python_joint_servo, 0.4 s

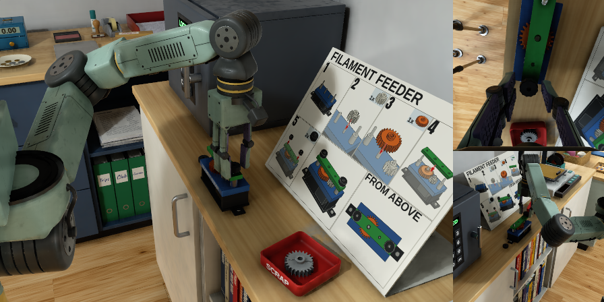R joints -79 104 61 116 63 109 32, 583 118 964, -1 0 -100, 98 22 -1, 38. Torso joints 558. Base. Camera 340 -564 1405, 27 82 -50, 95 -32 0
arm.servo_j([-1.377, 1.823, 1.073, 2.017, 1.105, 1.894, 0.567])
arm.gripper.move(0.038)
torso.move(0.558)
base.move(0.000, 0.000, 0.000)

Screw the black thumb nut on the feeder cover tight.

arm.servo_j([-1.377, 1.824, 1.072, 2.016, 1.104, 1.893, 0.561])
arm.gripper.move(0.000)
